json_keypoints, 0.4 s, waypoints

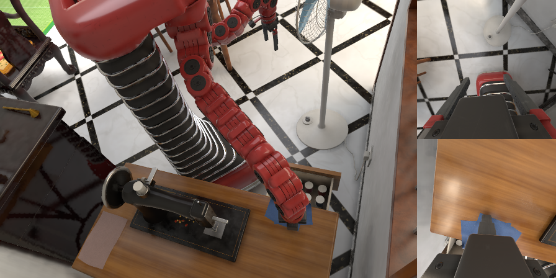R 101 -742 757, -1 0 -100, -85 53 0, 0. L 500 61 774, 0 0 -100, 0 -100 0, 80. Camera -41 -1014 1811, 3 58 -81, 88 -40 -26
{"right": {"points": [101.7, -741.6, 876.6, 109.4, -747.2, 756.6, 92.5, -736.5, 756.7]}, "left": {"points": [500.1, 60.8, 893.5, 499.8, 11.0, 773.4, 499.9, 111.0, 773.7]}}

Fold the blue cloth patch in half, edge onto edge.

{"right": {"points": [101.5, -741.2, 880.6, 110.5, -747.4, 760.6, 91.1, -735.4, 760.7]}, "left": {"points": [499.8, 61.2, 893.5, 499.6, 11.3, 773.4, 499.7, 111.3, 773.5]}}
